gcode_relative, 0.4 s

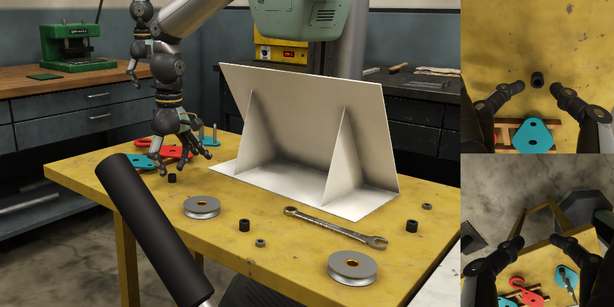R 421 -319 1004, 0 0 -100, -100 0 0, 32, tips 0 -26 145, 23 100 131, 0 24 147, -23 100 132. L 528 204 898, 0 0 -100, 95 33 0, 32, tips 0 26 145, 23 -98 133, 0 -24 147, -23 -98 133. Base. Camera 864 1139 1263, -44 -84 -32, -89 46 0

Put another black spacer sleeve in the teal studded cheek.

T1 G91 G1 X0.0 Y0.0 Z0.0 A0.0 B0.0 C0.0 S31.9
T2 G91 G1 X0.7 Y0.6 Z-15.6 A0.0 B0.0 C0.0 S31.9
